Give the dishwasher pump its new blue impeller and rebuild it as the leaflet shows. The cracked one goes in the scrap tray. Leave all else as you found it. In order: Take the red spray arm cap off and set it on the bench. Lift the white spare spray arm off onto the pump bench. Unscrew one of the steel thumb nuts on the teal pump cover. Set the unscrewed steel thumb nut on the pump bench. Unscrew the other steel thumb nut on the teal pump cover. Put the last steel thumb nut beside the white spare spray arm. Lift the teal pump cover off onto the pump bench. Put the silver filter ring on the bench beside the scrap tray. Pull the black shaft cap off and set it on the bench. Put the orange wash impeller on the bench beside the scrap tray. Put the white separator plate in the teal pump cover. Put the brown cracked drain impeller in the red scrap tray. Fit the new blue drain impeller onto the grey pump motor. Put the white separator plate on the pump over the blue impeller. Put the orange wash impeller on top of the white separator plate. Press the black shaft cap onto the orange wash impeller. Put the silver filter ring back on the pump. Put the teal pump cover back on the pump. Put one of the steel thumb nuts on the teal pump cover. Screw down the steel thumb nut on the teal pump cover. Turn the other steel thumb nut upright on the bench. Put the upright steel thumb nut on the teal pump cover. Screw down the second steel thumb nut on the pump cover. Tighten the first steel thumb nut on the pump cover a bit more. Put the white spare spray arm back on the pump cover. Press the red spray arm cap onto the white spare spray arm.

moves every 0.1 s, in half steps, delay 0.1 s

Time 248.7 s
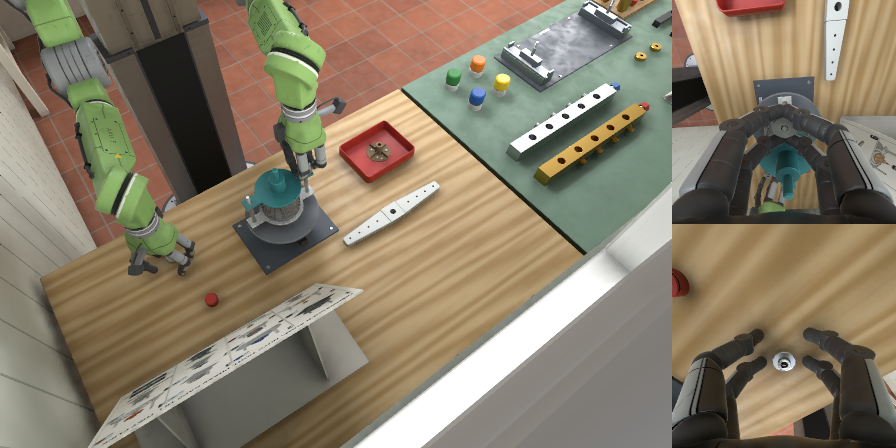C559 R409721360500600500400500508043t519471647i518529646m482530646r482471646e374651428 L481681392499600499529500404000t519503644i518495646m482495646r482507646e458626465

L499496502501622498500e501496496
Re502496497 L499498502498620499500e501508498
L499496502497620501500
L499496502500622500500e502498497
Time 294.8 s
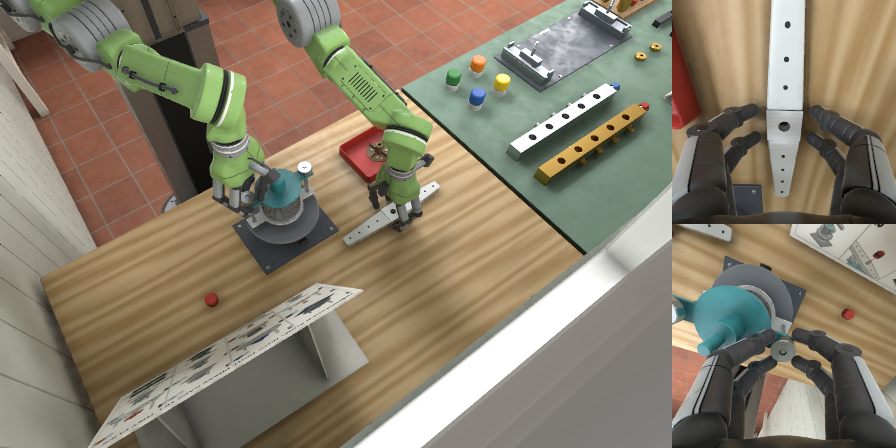C559 R455680373500600500446500416017t518484647i518517646m482516646r482484647e395626420 L528721392499600499557500418056t518536647i518464647m482464647r482536647e484639451

R497498501500504500500t500505500i500496500m500496500r500505500
R497498501500506500500t500505500m500496500r500505500
R499498502500506500500t500505500i500496500m500496500r500505500
R499498502500508500500t500501499i500496500m500496500r500506499
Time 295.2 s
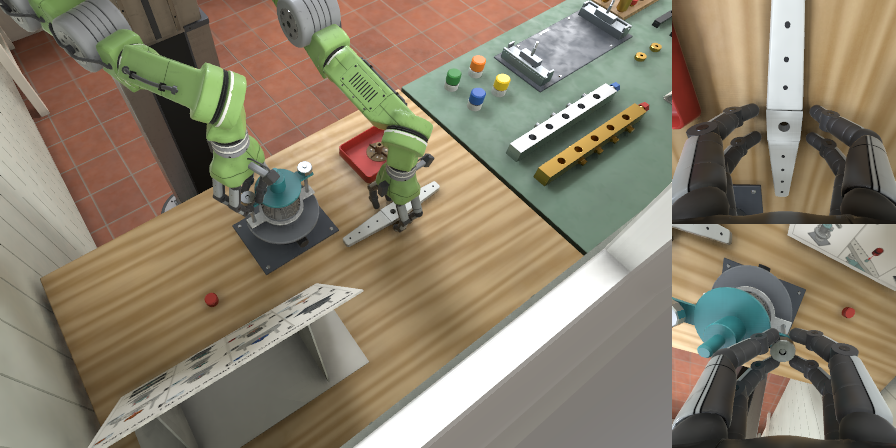C559 R455680373500600500443500418008t518489647i518513646m482512646r482488647e395626420 L528721392499600499557500418056t518536647i518464647m482464647r482536647e484639451

R497498501500518500500i500496500m500496500r500506499
R496500499498556499500i500501500m500495500r500506499
R497500501498598499500i500501500m500495500r500507499
R497500501500618500500t500502499i500496498m500497498r500504498
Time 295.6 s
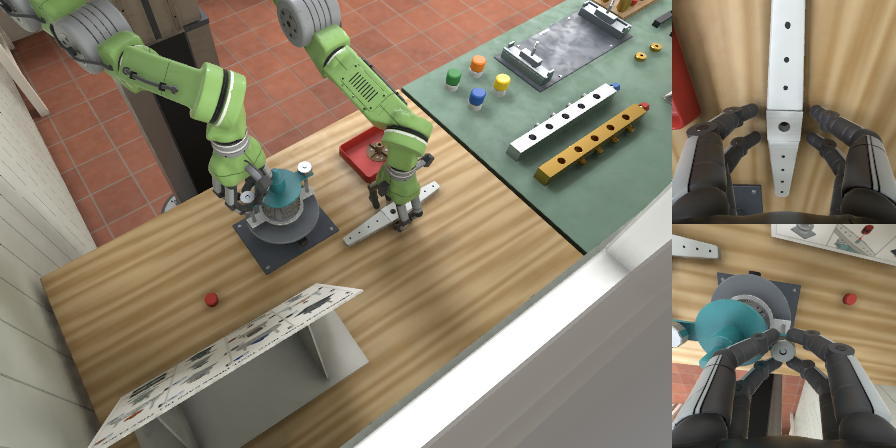C559 R455680373500600500416500445009t519487646i518512647m482509647r482492647e395628420 L528721392499600499557500418056t518536647i518464647m482464647r482536647e484639451

R498500499500622500500t500508497i500488496m500490495r500511495
R498500496500622500500t500514494i500481492m500484491r500516491
R498498496500622500500t500515493i500482492m500483491r500518490
R497496498498622499500t500511495i500484492
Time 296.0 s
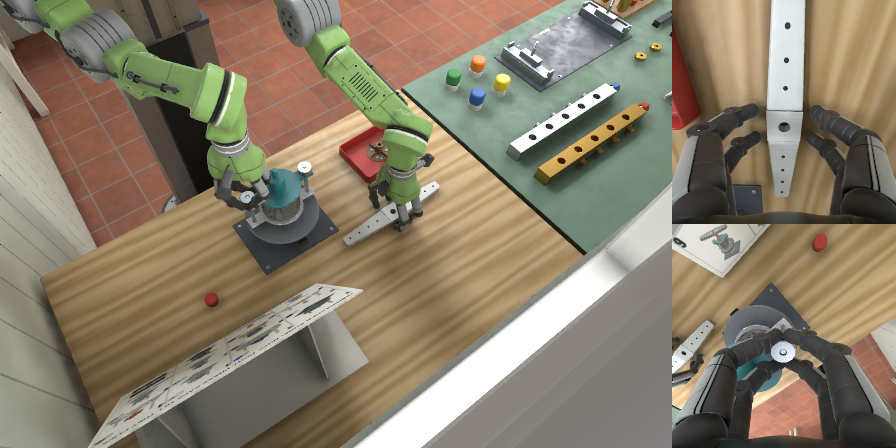C559 R456680373500600500405500530000t519493644i518506645m482506645r482495645e396633419 L529721392499600499557500418056t518536647i518464647m482464647r482536647e484639451

R497496498498624499500
R498496496500624500500r500517491
R498496496500622500500
R497496498500622500500m500485493
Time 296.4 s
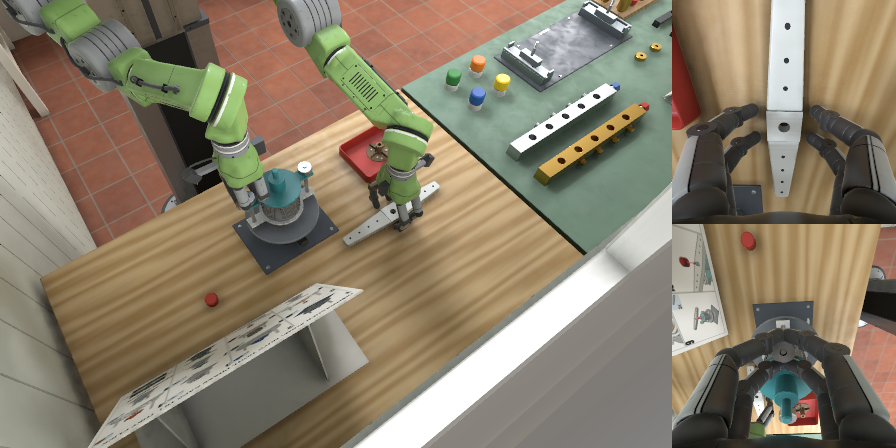C559 R456680373500600500464500593000t520495644i518505645m482504644r482497645e397638419 L529721392499600499557500418056t518536647i518464647m482464647r482536647e484639451

R497496498500622500500
R495496497500622500500e506510495
R494496498498624499500
R494496498500624500500e503502495
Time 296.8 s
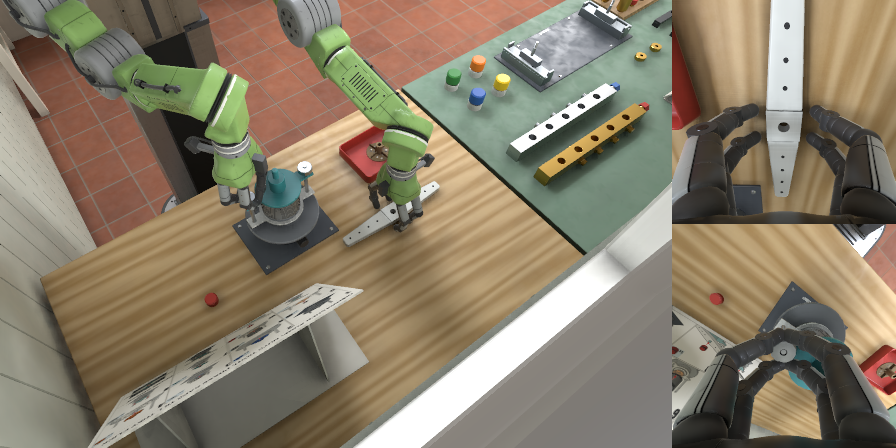C559 R456680372500600500550500587000t520495644i518505645m482504645r482497645e397641418 L529721392499600499557500418056t518536647i518464647m482464647r482536647e484639451

R496496499500622500500e503494495
R496496499500622500500e502494497
R496496499500622500500e503500495
R496496499500622500500e503500495
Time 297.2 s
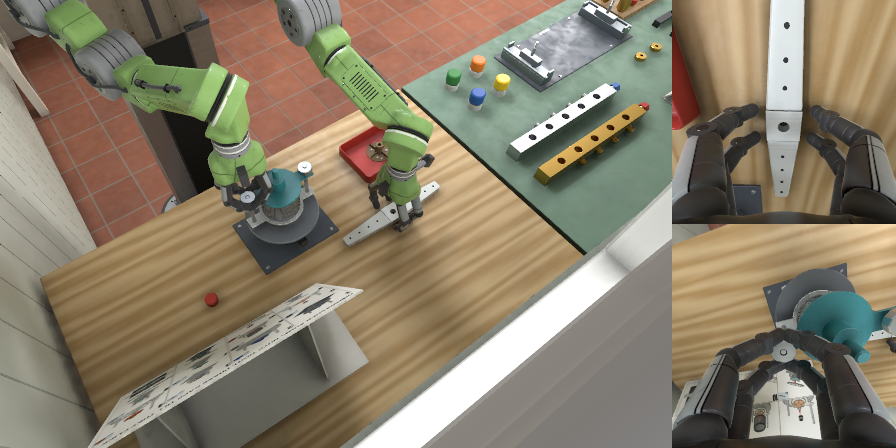C559 R456680372500600500599500516000t520495644i518505645m482504644r482497645e397641418 L529721392499600499557500418056t518536647i518464647m482464647r482536647e484638451

R494496501498622499500e502500497
R494496501498624499500e502498497
R494496501500624500500e502498497
R494496501500622500500e503502495
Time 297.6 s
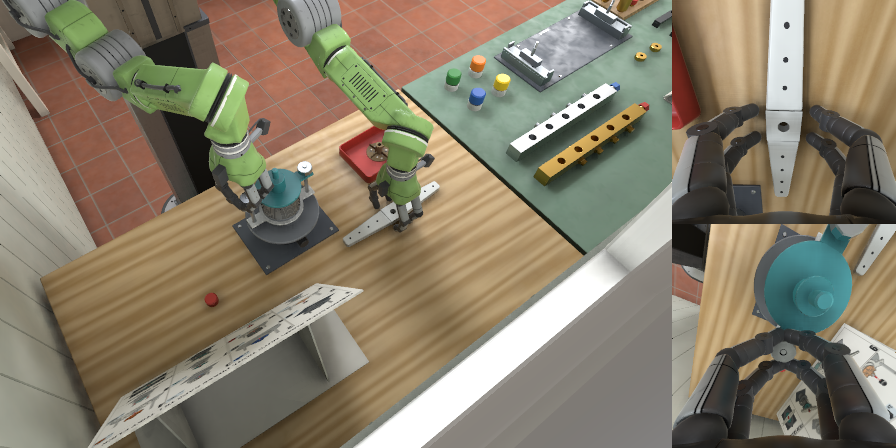C559 R455680372500600500574500433000t520495644i518505645m482503644r482497645e397641418 L529721392499600499557500418056t518536647i518464647m482464647r482536647e484638451

R496496499500614500500
R497496501498572499500 Lr500501499
R496496502498528499500
Rt498506497i500487494m500489494r500513493
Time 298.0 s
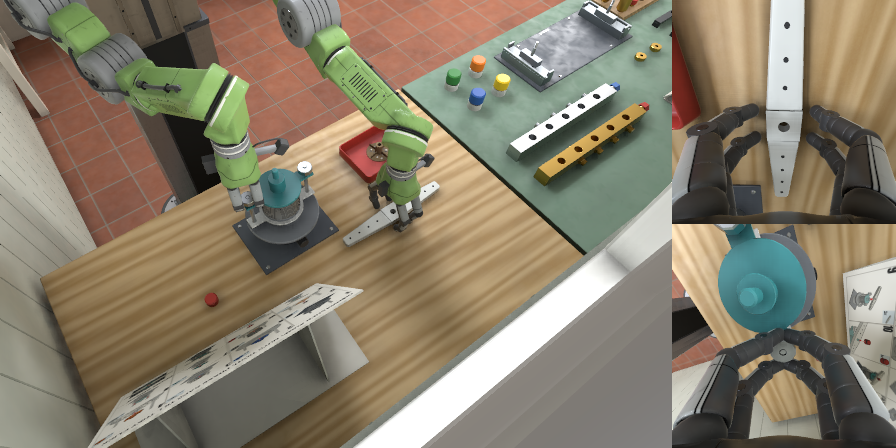C559 R455680373500600500528500404000t520495644i518505645m482503644r482497645e398643418 L529721392499600499557500418056t518536647i518464647m482464647r482536646e484639451

R497496501t498505498i500489495m500490495r500511495 Lr500500501
Rt499506498i500488495
R497496501500498500500t499502499i500493497m500495497r500506497
R497496501500496500500t499495501i500503500m500505501r500496500 Lr500499500
R496496502501494498500t499490502i500510501m500512502r500489501
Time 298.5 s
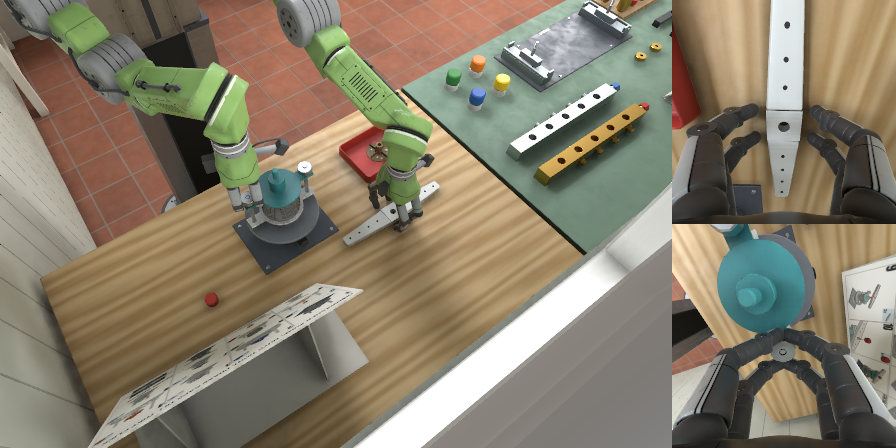C559 R455680373500600500529500404000t520493645i518506645m482504645r482495646e398643418 L529721392499600499557500418056t518536647i518464647m482464647r482536647e484639451

R496496502500494500500t499490502i500511501m500513502r500488501
R496498502500492500500t499492501i500510501m500512501r500488501
R498500503500482500500t499495501i500506501m500505501r500494501
R499500502500444500500t500499500i500501500m500501500r500499500
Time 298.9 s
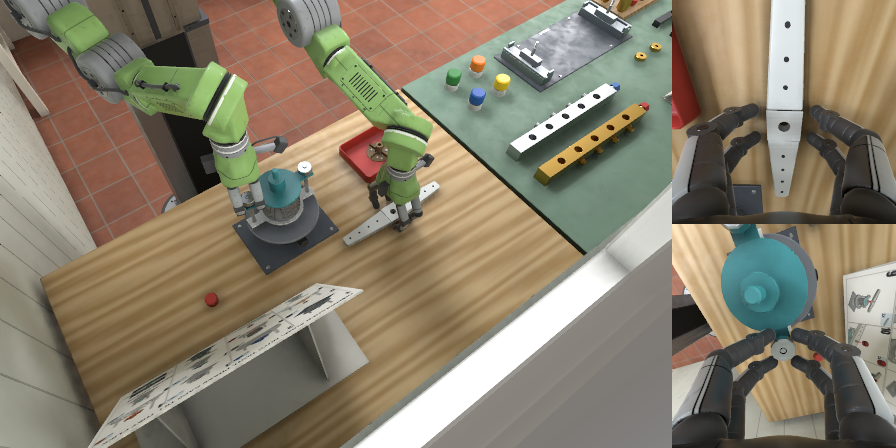C559 R455680373500600500537500407019t518482647i518517646m482517646r482482647e397642418 L528721392499600499557500418056t518536647i518464647m482464647r482536647e484639451

R499500502500404500500t500501500i500499500e497478501 Le502498497
R497500501500382500500t500502500
R497498501500378500500m500499500
R497498501500380500500
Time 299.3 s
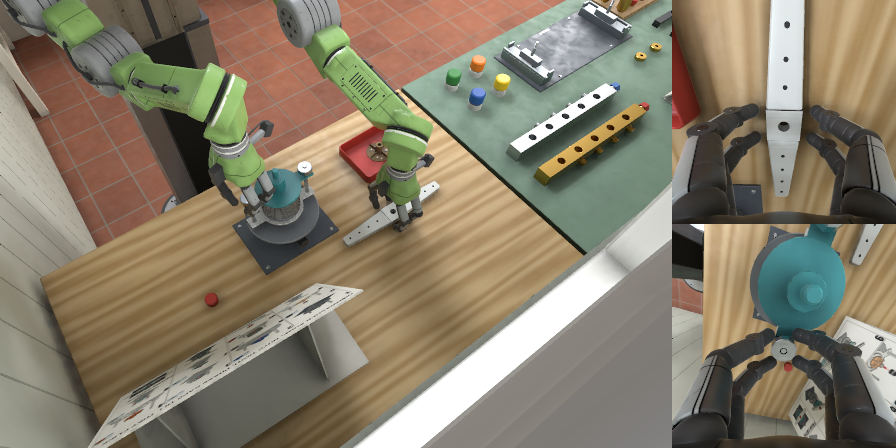C559 R455680372500600500587500451018t518483647i518517646m482517647r482483646e397639418 L529721392499600499557500418056t518536647i518464647m482464647r482536647e484639451

R499498502500380500500
R498498503500378500500
R498498503500378500500
R497498501500378500500e497474501 Le502498497
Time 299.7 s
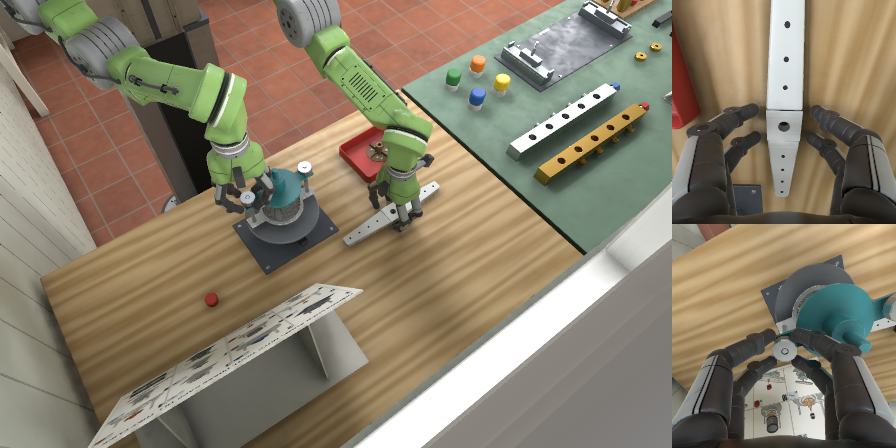C559 R455680372500600500589500546017t518484647i518517646m482516647r482483646e396634419 L528721392499600499557500418056t518536647i518464647m482464647r482536647e484639451

R497498501498378499500
R499498502498378499500 Le504488491
R498500503500380500500
R499498502500380500500
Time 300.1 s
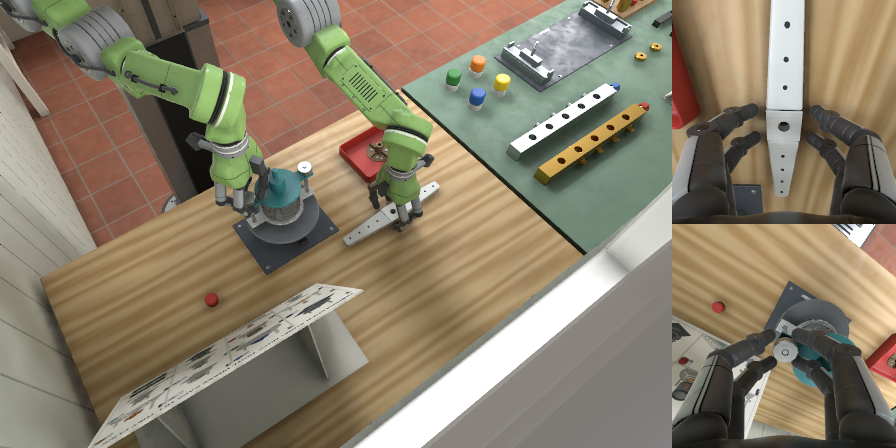C559 R456680372500600500519500598017t518484647i518517646m482516647r482483646e395629420 L528721392499600500557500418056t518536647i518464647m482464647r482536647e484639451

R497498501500380500500
R497498501500378500500
R497498501498378499500
R498498503498378499500e501500498
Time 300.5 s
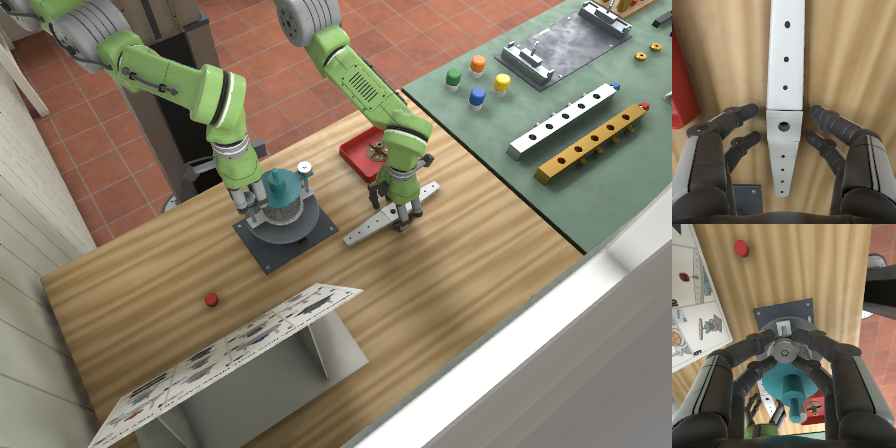C559 R456680372500600500436500577017t518484647i518517646m482516647r482483646e395626420 L528721392499600499557500418056t518536647i518464647m482464647r482536647e484639451

R498500503500380500500e503510499 Le505490493
R499498502500380500500
R498498499500378500500e502498497
R497500501500378500500
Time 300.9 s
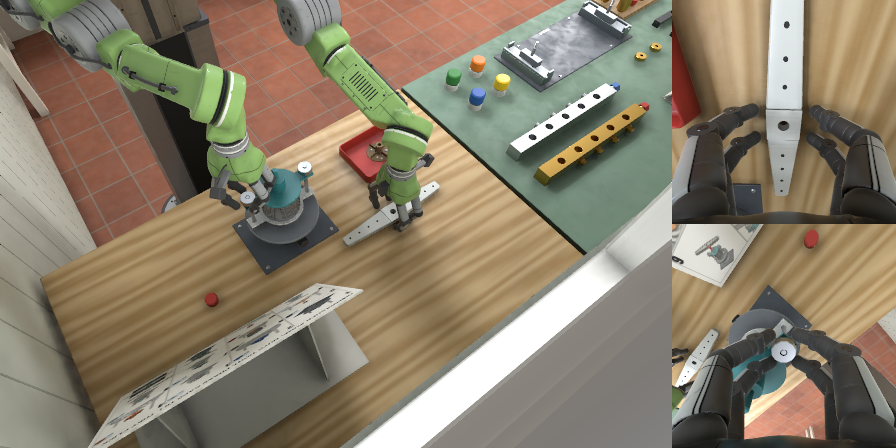C559 R456680373500600500400500499017t518484647i518517646m482516647r482483646e395626420 L528721392499600499557500418056t518536647i518464647m482464647r482536647e484638451

R497498501500378500500e501502498
R498498503500378500500
R498498503501386498500e501502498
R497498501501428498500 Le505488493
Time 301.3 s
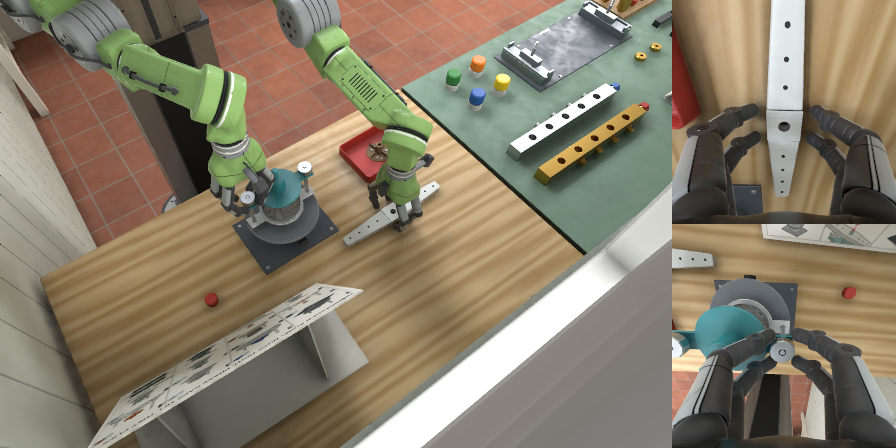C559 R455680373500600500437500423017t518484647i518517646m482516647r482483646e395626420 L528721392500600499557500418056t518536647i518464647m482464647r482536647e484639451

R497500501e502506497
R499498502498496499500
hold
hold
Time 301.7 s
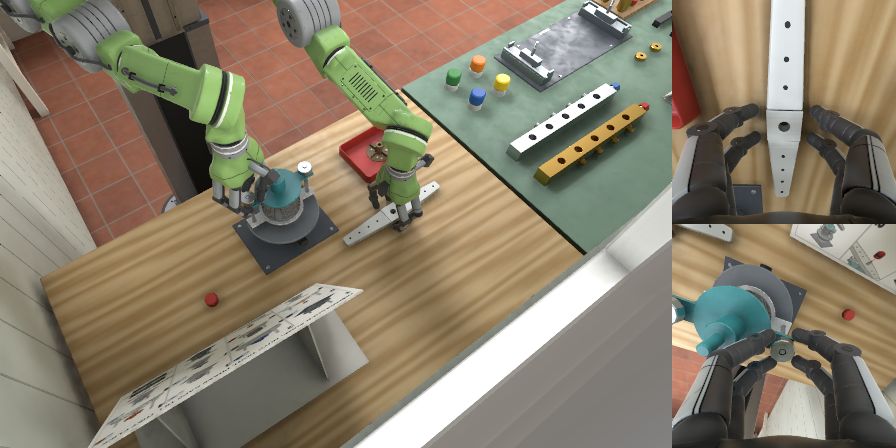C559 R455680373501600500447500415017t518484647i518517646m482516647r482483646e395627420 L528721392499600500557500418056t518536647i518464647m482464647r482536647e484639451

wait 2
R497498501500502500500t500506500i500496500m500495500r500505500
R497500501500504500500
R497500501500506500500t500506500i500496500m500495500r500505500
R499498502500506500500t500506500i500496500m500495500r500505500
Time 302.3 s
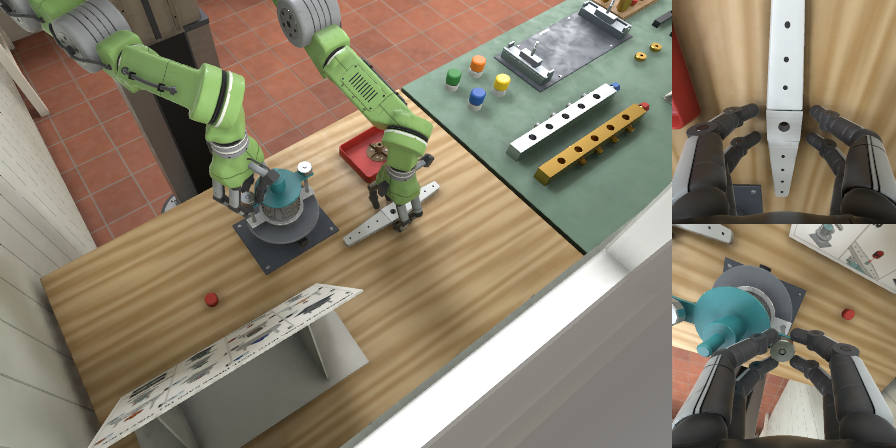C559 R455680373501600500445500417009t518488647i518514646m482512647r482487647e395627420 L528721392499600499557500418056t518536647i518464647m482464647r482536647e484639451

R499498502500508500500t500506499i500496500m500495500r500505500
R497500501500518500500t500506499i500496500m500495500r500506500
R497500501500556500500i500495500m500494499r500506499
R497500501500598500500i500495500m500495499r500507499
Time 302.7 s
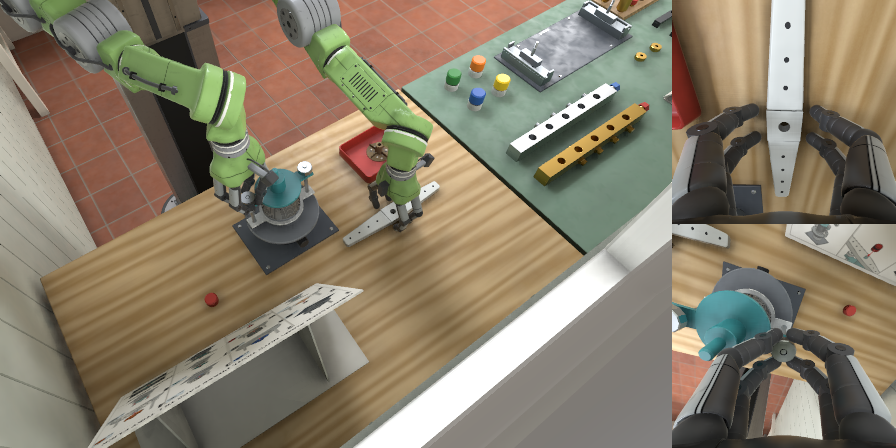C559 R456680373501600500435501424002t519492647i518510647m482509647r482490648e395628420 L529721392499600499557500418056t518536647i518464647m482464647r482536647e484639451

R497500501500618500500i500494500
R496500499500620500500t500507497i500493497m500491496r500510496
R496500499500622500500t500513495i500485493m500483492r500517492
R497500501500622500500t500517492i500480489m500477488r500523488
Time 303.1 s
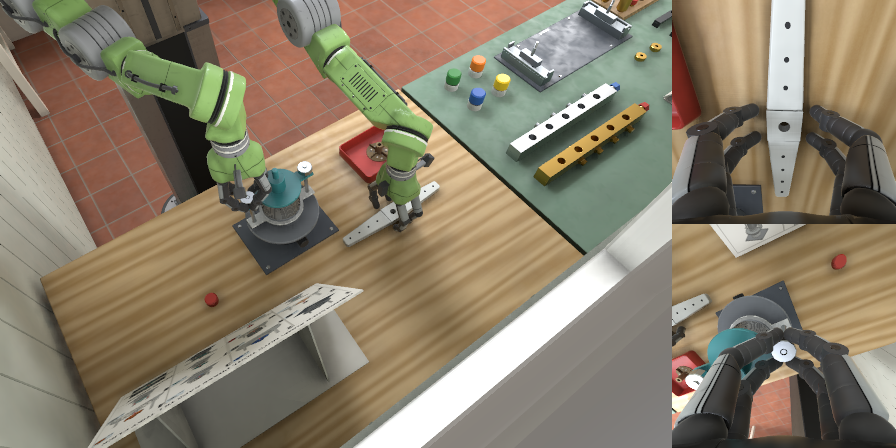C559 R456680373501600500400501498000t519493647i518507647m482508647r482492648e395632420 L529721392499600499557500418056t518536647i518464647m482464647r482536647e484639451

R497498501500622500500i500481489
R496498499500620500500
R497498498500620500500
R497498498500622500500i500482491
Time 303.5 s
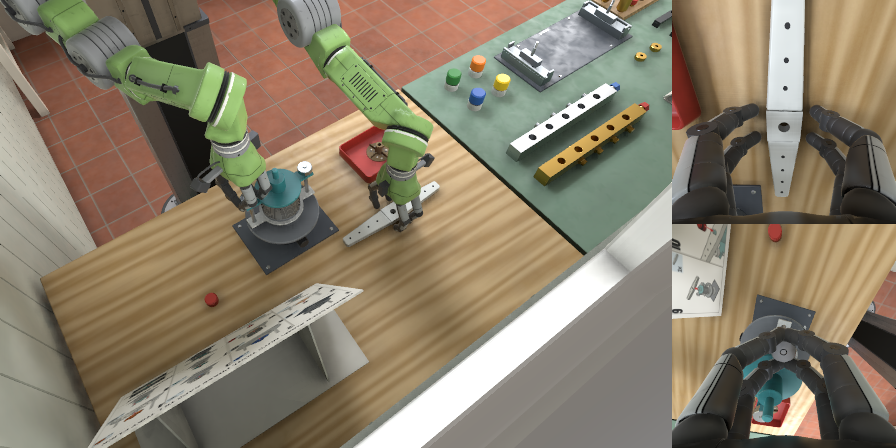C559 R456680373500600500436500576000t520497646i518505646m482504646r482496646e396637419 L529721392499600499557500418056t518536647i518464647m482464647r482536647e484639451

R497496498500622500500
R496498499500622500500
R496498499500622500500t498511494i500483491m500482491r500517491e506508495
R496496499500622500500
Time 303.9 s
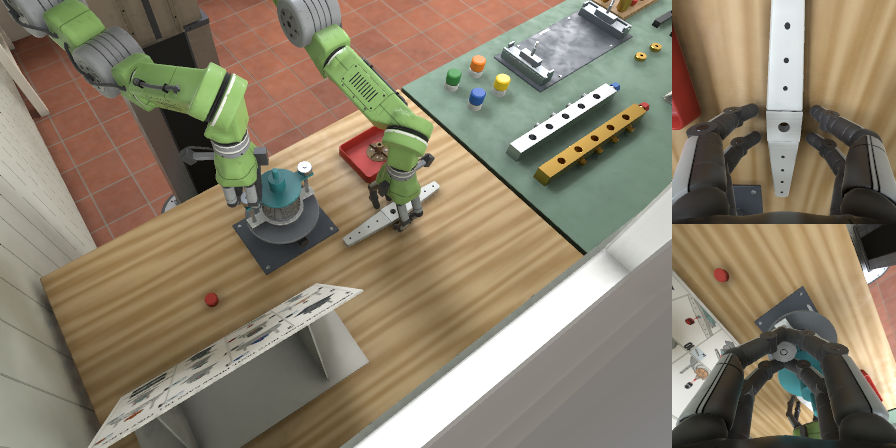C559 R456680372500600500519500598000t520498646i518506646m482504646r482496646e397641418 L529721392499600499557500418056t518536647i518464647m482464647r482536647e484639451

R496496499500622500500e505500493
R496498499500622500500e503496495
R496498499500622500500e503494495
R496498499500622500500e503500495
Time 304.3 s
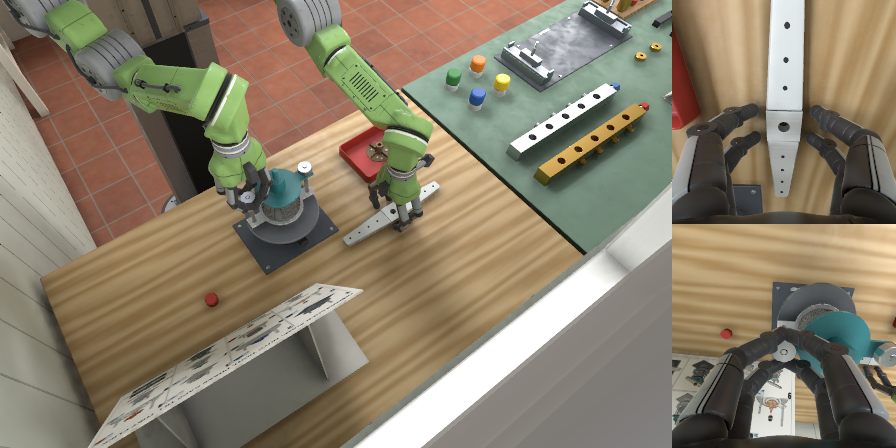C559 R456680372500600500588500547000t520498646i518506646m482504646r482496646e397641418 L529721392499600499557500418056t518536647i518464647m482464647r482536647e484638451

R496498499500622500500e503500495
R496498499500620500500e503500495
R496498499500622500500e503498495
R496498499501622498500e501498496
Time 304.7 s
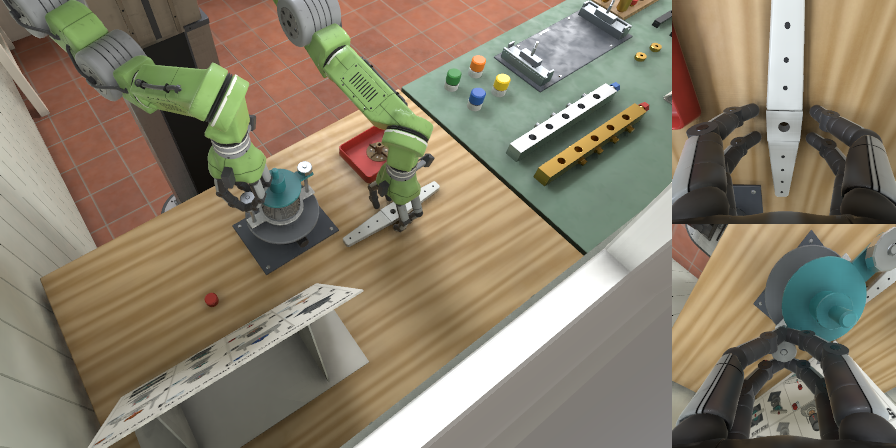C559 R455680372500600500592501461000t521498646i518506646m482504646r482496646e397641418 L529721392499600499557500418056t518536647i518464647m482464647r482536647e484638451

R496498499501622498500
R496498499500612500500e505508493
R496496499500572500500
R497496501500528500500
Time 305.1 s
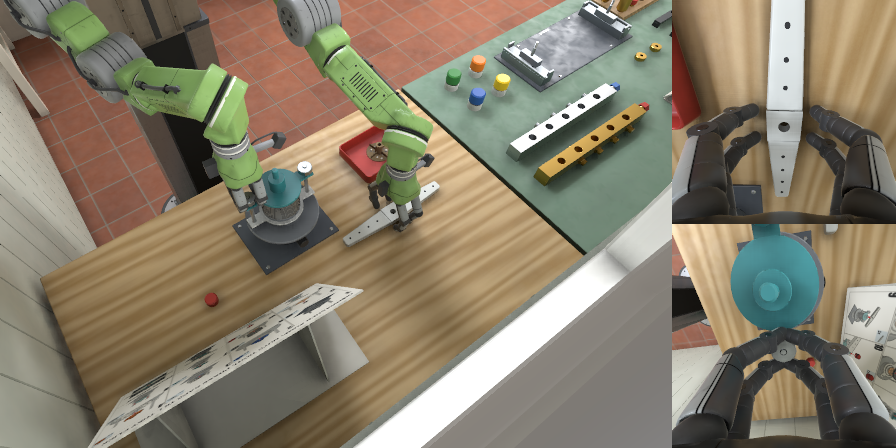C559 R455681373500600501534501406000t521498646i518506646m482503646r482496646e398642418 L529721392499600499557500418056t518536647i518464647m482464647r482536647e484638451

hold
R497496501498500499500
hold
hold
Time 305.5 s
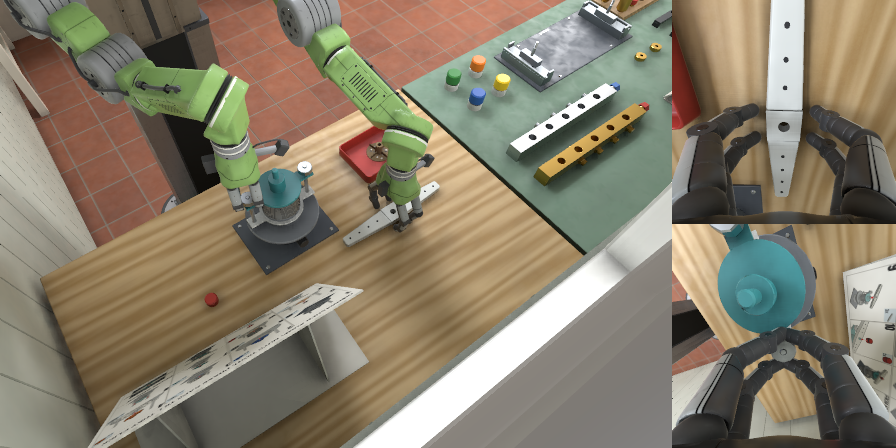C559 R455681373500600500528500404000t521498646i518506646m482503646r482496646e398643418 L529721392499600499557500418056t518536647i518464647m482464647r482536647e484638451

R497498501500498500500m500484491
R497498501500496500500t498505496i500489494m500490494r500510494
R497496501500494500500t498494500i500501499m500503499r500498499
R497496501500494500500t499487501i500510501m500512501r500490501
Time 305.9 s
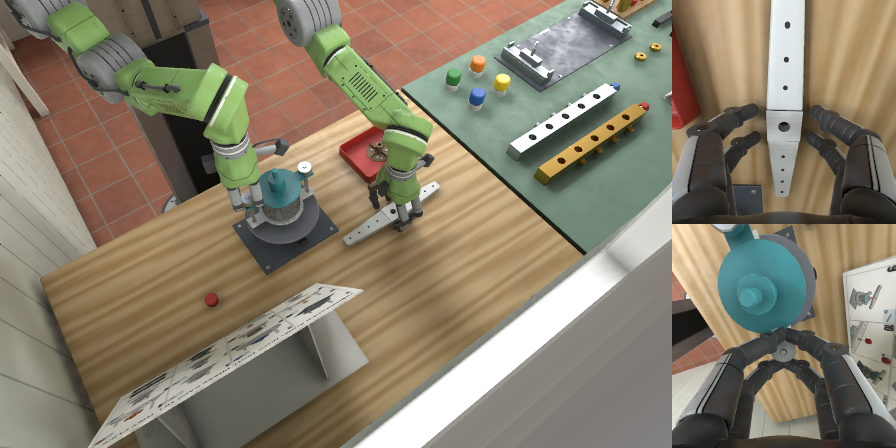C559 R455681373500600500530500405000t521498645i518505646m482503646r482495646e398642418 L529721392499600499557500418056t518536647i518464647m482464647r482536647e484638451

R496496502500492500500t498486502i500511501m500514501r500489501
R496498502500482500500t498488501i500511501m500513501r500489501
R496500502500444500500t499494500m500506500
R496500502500404500500t499500500i500501500m500501500r500498500
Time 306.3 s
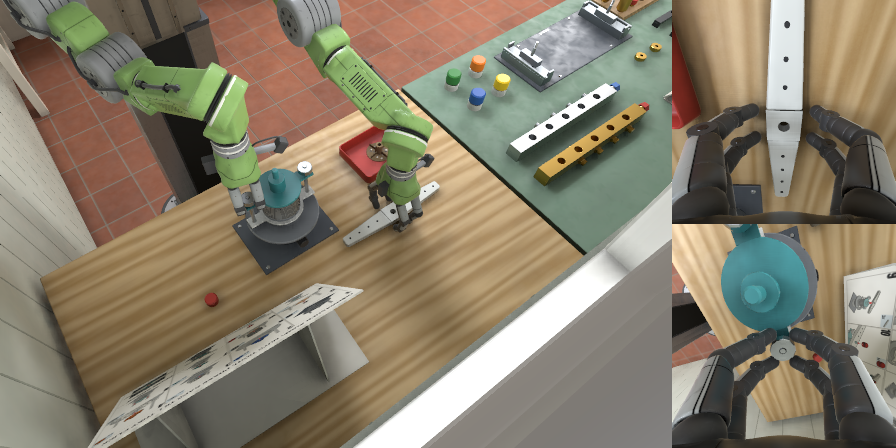C559 R455680372500600500541500409018t518482647i518517647m482517646r482483647e397641418 L528721392499600499557500418056t518536647i518464647m482464647r482536647e484638451

R497500501500382500500t500502500r500501500
R499498502500378500500e497474501 Le502498497
R499498502500380500500
R499498502500378500500
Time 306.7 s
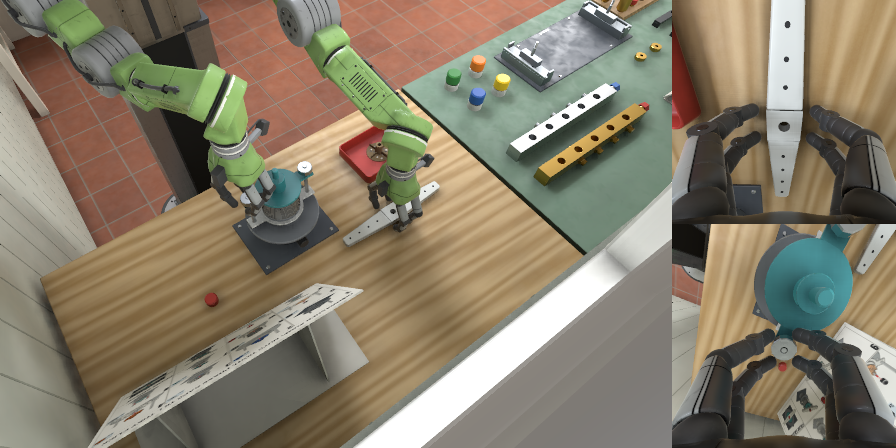C559 R455680372500600500596500471018t518483647i518517646m482517646r482483647e396637419 L529721392499600499557500418056t518536647i518464647m482464647r482536647e484638451

R496500502500378500500
R497498501500380500500
R499498502500378500500
R499498502500378500500
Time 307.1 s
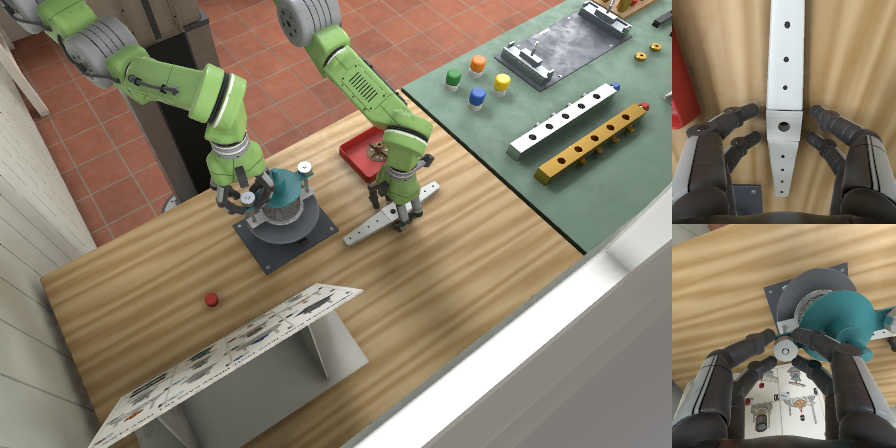C559 R455680372499600500583500556017t518483647i518517646m482517646r482483647e396633419 L528721392499600499557500418056t518536647i518464647m482464647r482536647e484639451

R498498503500378500500e497474501 Le502498497
R496498502500380500500
R496500502500380500500
R497500501500378500500
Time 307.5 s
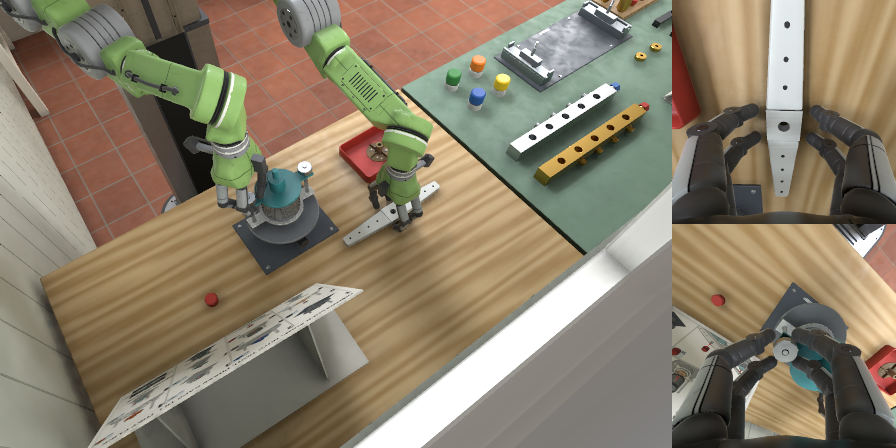C559 R456680372499600500509500600017t518483647i518517646m482517646r482483647e395628420 L529721392499600499557500418056t518536647i518464647m482464647r482536647e484639451

R499498502500378500500
R499498502501378498500
R499498502501380498500e501498498
R497498501498378499500
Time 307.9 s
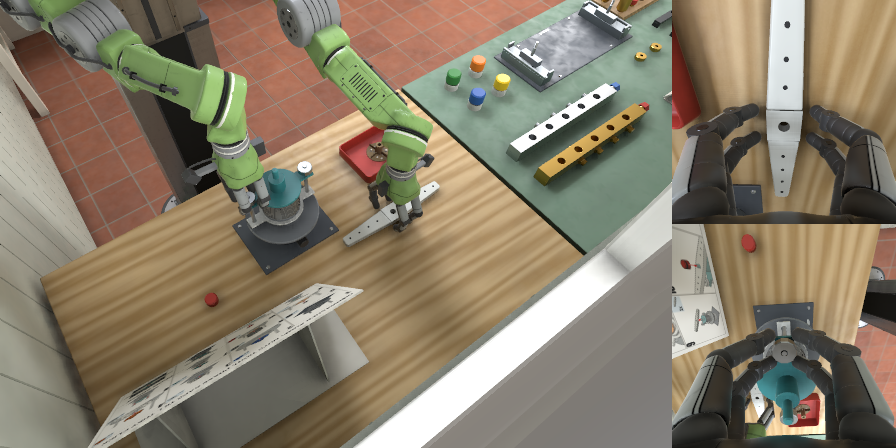C559 R456680372500600500428500569017t518483647i518517646m482517646r482483647e395626420 L528721392499600499557500418056t518536647i518464647m482464647r482536647e484639451

R497498501498378499500e501504498 Le505488493
R498498503500378500500
R499500502500378500500e502504497
R498500503500380500500
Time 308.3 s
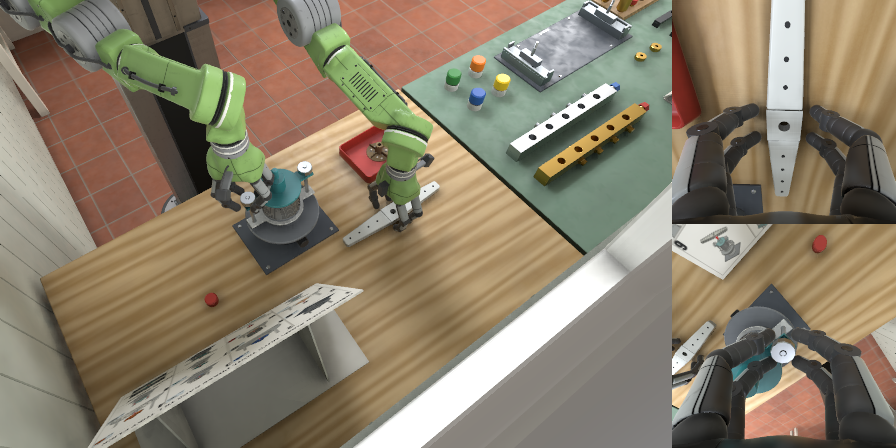C559 R456680373500600500401500487017t518483647i518517646m482517646r482483647e395626420 L528721392499600499557500418056t518536647i518464647m482464647r482536647e484638451

R497498501500380500500e502500497
R497498501500386500500e502504497 Le505490493
R497500501500428500500
hold
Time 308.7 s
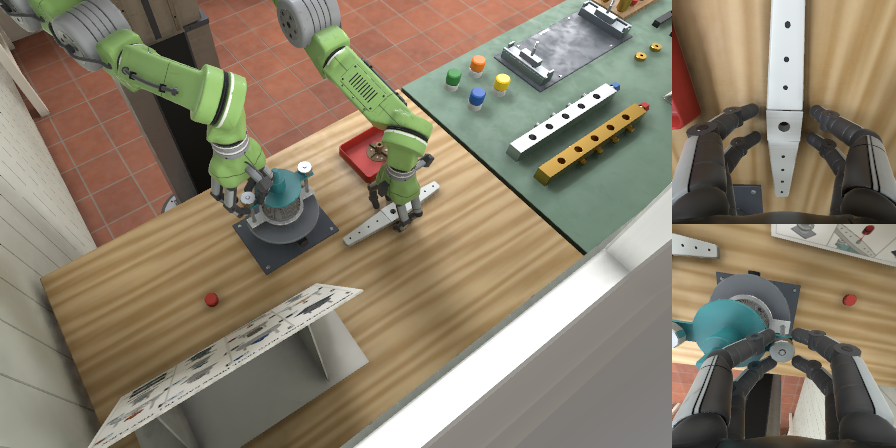C559 R455680373500600500437500422017t518483647i518517646m482517646r482483647e395626420 L528721392499600500557500418056t518536647i518464647m482464647r482536647e484639451

R498500503500496500500
hold
hold
hold
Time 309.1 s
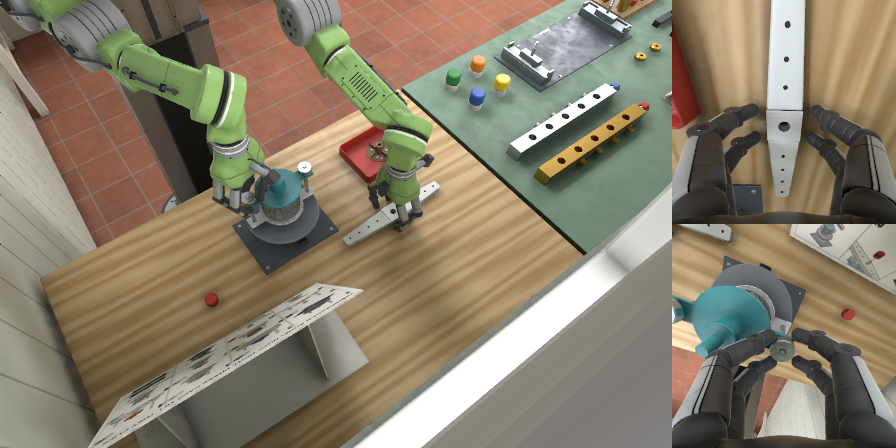C559 R455680373500600500446500416017t518483647i518517646m482517646r482483647e395626420 L528721392499600499557500418056t518536647i518464647m482464647r482536647e484638451

hold
hold
R496498502
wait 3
R499498502500502500500t500505500i500495500m500496500r500505500
R499498502500504500500
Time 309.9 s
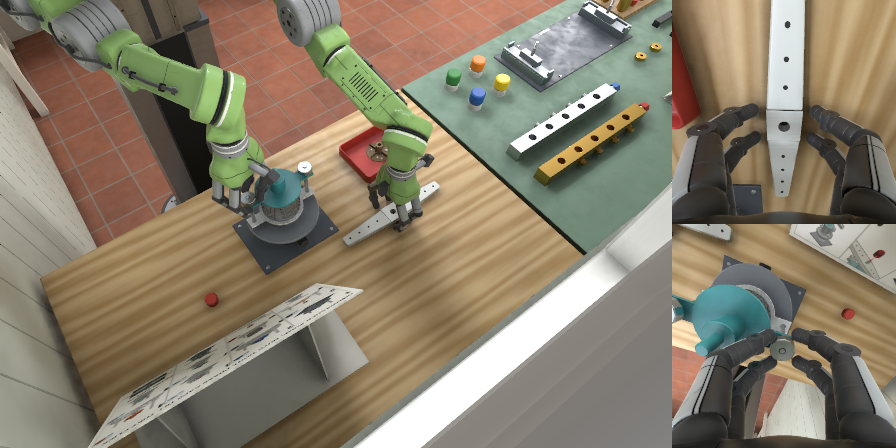C559 R455680373500600500446500416017t518483647i518516646m482517646r482484647e395626420 L528721392499600499557500418056t518536647i518464647m482464647r482536647e484638451

R497500501500506500500t500505500i500495500m500496500r500506500
R497500501500506500500t500505500i500495500m500496500r500506500
R497498501501508498500t500506500i500495500m500496500r500506500
R497498501500518500500t500506499i500500499m500496500r500506499
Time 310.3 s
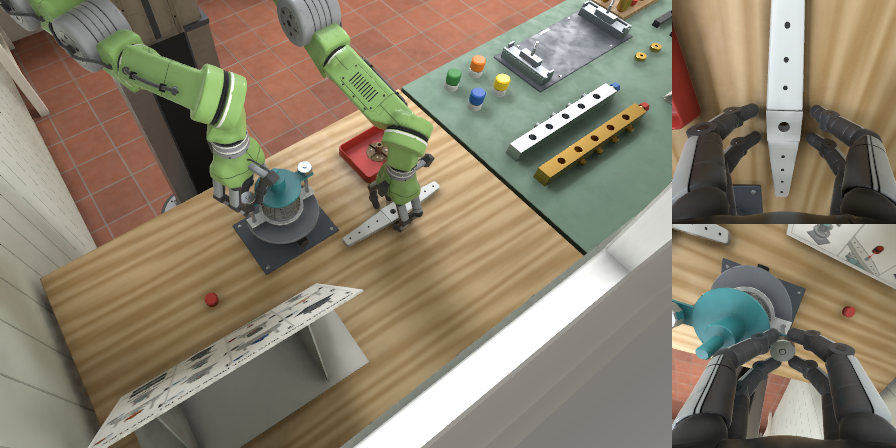C559 R455680373500600500442500419006t518489648i518511647m482511646r482490648e395626420 L529721392499600499557500418056t518536647i518464647m482464647r482536647e484638451

R497500501500556500500t500502499i500501499m500496500r500506499
R497500501498598499500t500501499m500496500
R496498499498618499500t500505498i500495499m500497499r500505498
R496498499500622500500t500511496i500487495m500490495r500512494
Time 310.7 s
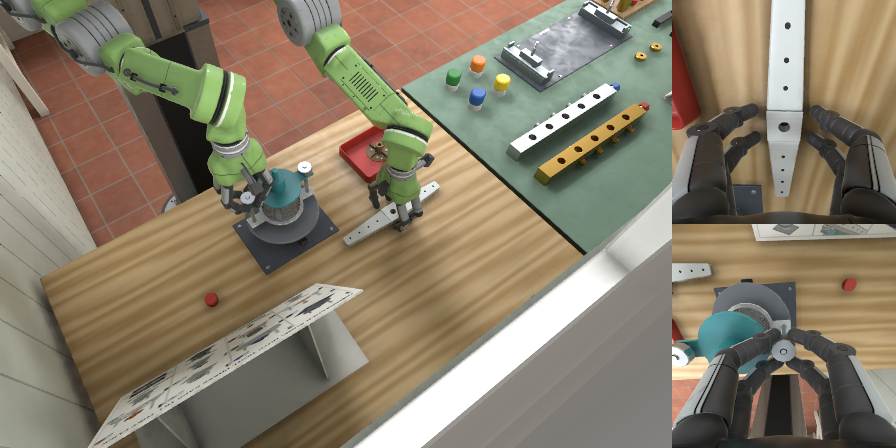C559 R456680373501600500406501465006t519490647i518512646m482509647r482492648e395630420 L529721392499600499557500418056t518536647i518464647m482464647r482536647e484638451

R497500498500624500500t500516493i500481492m500484491r500518490
R497498498500624500500t500516492i500480490m500483490r500520489
R496498499500624500500i500485492m500483491
R496498499500624500500t499513494i500485493r500519490
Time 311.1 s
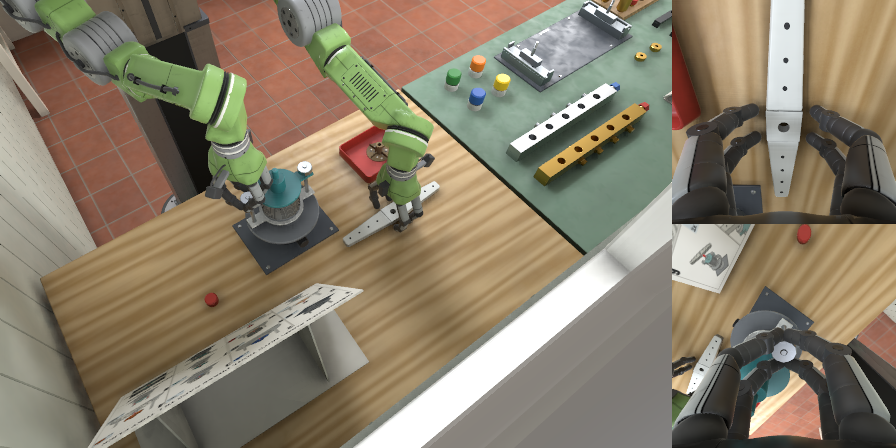C559 R456681373501600500414500551000t519494646i518506645m482506645r482494646e396634419 L529721392499600499557500418056t518536647i518464647m482464647r482536647e484638451

R496496499499624502500t499512494
R496496499500624500500
R496498499500624500500
R494498501500624500500
